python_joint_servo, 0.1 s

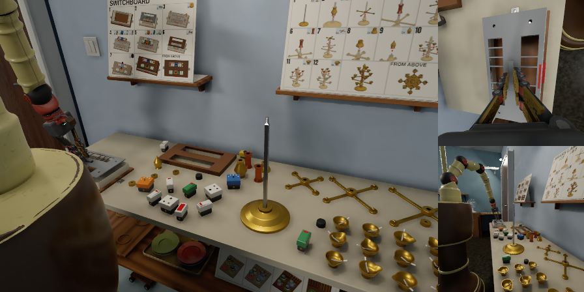R joints -38 34 40 82 -40 25 -6, 535 294 81, 21 -18 -96, -96 14 -24, 12. Torso joints 340. Base. Camera -256 -534 593, 85 28 -45, 29 -96 -5
arm.servo_j([-0.656, 0.600, 0.706, 1.424, -0.697, 0.435, -0.111])
arm.gripper.move(0.012)
torso.move(0.340)
base.move(0.000, 0.000, 0.000)

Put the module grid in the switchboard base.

arm.servo_j([-0.655, 0.611, 0.711, 1.414, -0.706, 0.431, -0.103])
arm.gripper.move(0.000)
